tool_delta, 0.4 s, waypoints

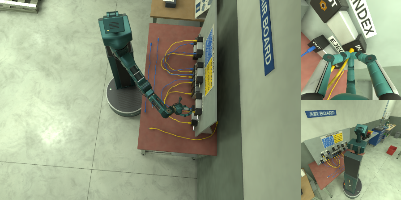R 380 1884 502, 94 33 -7, 9 -47 -88, 1, tips 0 -10 151, 5 3 150, -9 5 151. Base. Camera 2122, 3 95 30, 100 -3 0

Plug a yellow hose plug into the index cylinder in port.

R504499507500500500499t500501499i500500499m504498498 B500500500
